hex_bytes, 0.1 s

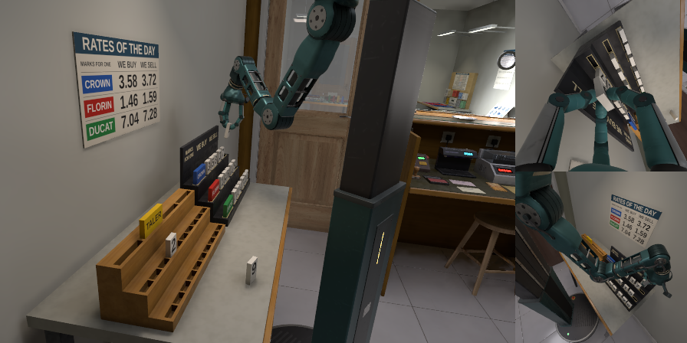R -104 245 1316, -12 98 -19, 37 -13 -92, 12, tips 0 -13 150, 15 9 152, -10 6 150. Base. Camera 503, 2 31 95, 100 -7 0

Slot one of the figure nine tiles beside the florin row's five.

8947DE91F7FA830806FFC800800800800800800800800800800800800
